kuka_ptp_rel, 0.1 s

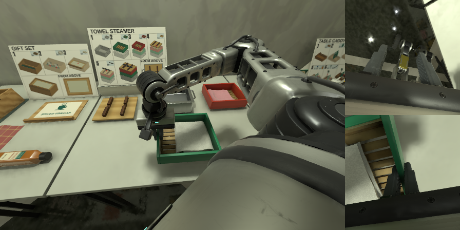R joints 90 53 -97 132 -95 84 115, 318 -166 95, 0 1 -100, 58 82 1, 9. L joints 105 69 -84 126 -73 103 -108, 330 265 232, 0 0 -100, 23 -97 0, 55. Torso joints 430. Base. Head -40 46. Camera 102 -52 454, 53 -45 -72, -64 -77 0

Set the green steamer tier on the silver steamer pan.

R: PTP_REL {A1 1.01, A2 0.21, A3 0.93, A4 -0.82, A5 1.66, A6 0.89, A7 -1.12}
R: GRIP(0.0)
